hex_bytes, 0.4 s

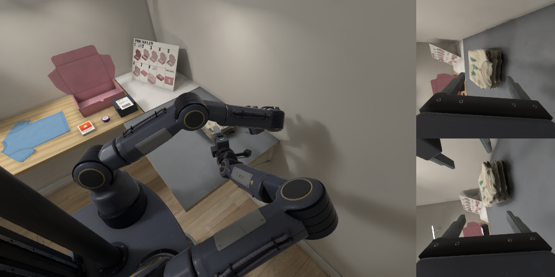R -6 634 598, -21 28 94, 7 96 -27, 94. L 112 619 691, -40 59 70, 29 81 -51, 94. Base. Camera 1582, -5 73 69, 100 7 0

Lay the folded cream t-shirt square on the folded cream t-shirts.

7907746097FE7EF7F800077E80362A8007FA7FB000800800800
